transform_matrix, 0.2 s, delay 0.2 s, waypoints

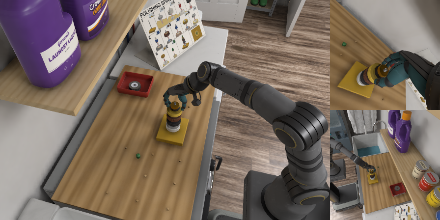R 481 -222 178, -3 1 -100, 98 -22 -4, 43, tips 13 11 105, 20 66 105, 5 67 106. Base. Camera 391 407 902, 13 -63 -76, -97 -23 3
matrix: 0.220 0.975 -0.034 0.481 0.976 -0.219 0.009 -0.222 0.001 -0.035 -0.999 0.178; gripper: 0.043; thumb: 0.013 0.011 0.105; index: 0.020 0.066 0.105; middle: 0.005 0.067 0.106
base: 0.000 0.000 0.000

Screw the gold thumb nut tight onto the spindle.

matrix: -0.754 0.657 -0.003 0.484 0.657 0.754 -0.004 -0.222 0.000 -0.005 -1.000 0.183; thumb: 0.012 0.012 0.105; index: 0.020 0.067 0.105
